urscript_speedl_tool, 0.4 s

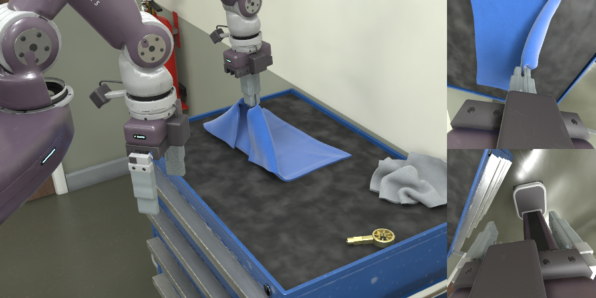R -120 483 753, 0 100 0, -30 0 -95, 94. L 27 571 1229, 5 100 4, -82 6 -56, 3. Camera 708, -3 49 87, 100 6 0

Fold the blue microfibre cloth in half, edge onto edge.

speedl(in_tool([0.001, -0.001, 0.000, 0.00, 0.00, 0.00]), a=5) # right
rq_move(0) # right
speedl(in_tool([0.005, -0.152, 0.124, 0.08, -0.01, 0.00]), a=5) # left
rq_move(251) # left
